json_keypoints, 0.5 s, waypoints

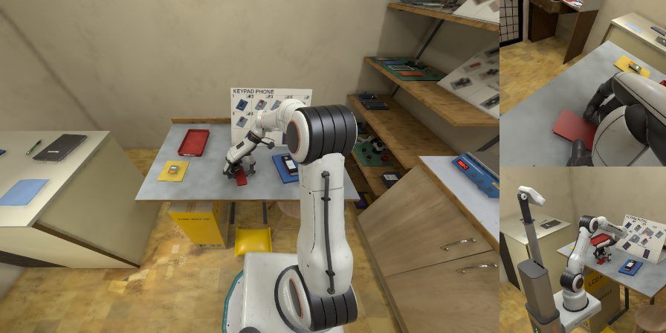R 509 230 3, -22 -6 -97, -28 96 0, 23, tips 24 36 155, 24 98 157, 9 64 89, -15 60 79, -31 60 72. Base. Head 3 49. Camera 20 161 650, 65 3 -76, 5 -100 0
{"arm": {"points": [535.3, 237.6, 120.1, 515.4, 209.0, 3.2, 503.3, 250.7, 3.1], "thumb": [24.2, 36.2, 154.8], "index": [24.4, 97.7, 156.7], "middle": [8.8, 64.0, 88.8], "ring": [-14.6, 60.1, 79.5], "little": [-31.3, 59.6, 72.3]}, "base": [0.0, 0.0, 0.000], "head": [0.052, 0.856]}

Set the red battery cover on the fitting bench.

{"arm": {"points": [535.5, 237.2, 120.0, 516.3, 206.5, 3.1, 502.9, 252.6, 3.1], "thumb": [23.1, 32.3, 155.1], "index": [23.2, 101.5, 156.7], "middle": [8.8, 62.5, 95.8], "ring": [-14.6, 59.1, 84.0], "little": [-30.8, 57.1, 75.8]}, "base": [0.3, -0.2, 0.000]}
